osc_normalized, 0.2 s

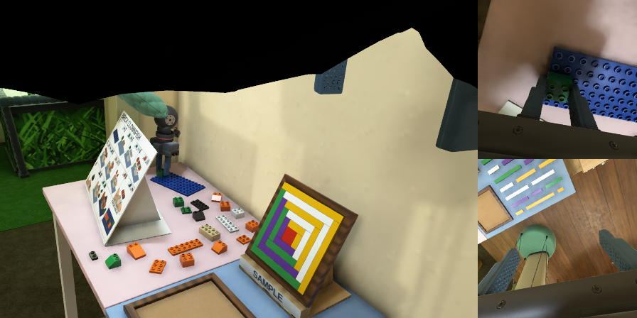R 599 -434 618, 0 0 -100, 0 -100 0, 110. L 692 777 30, -8 -5 -100, 55 -84 0, 30. Base. Camera 423 -633 672, 35 86 -38, 93 -35 6

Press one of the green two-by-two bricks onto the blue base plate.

[-0.001, -0.002, 0.000, 0.000, 0.000, 0.000, -1.00, 0.000, -0.002, -0.028, 0.000, 0.000, 0.000, 0.63, 0.000, 0.000, 0.000]
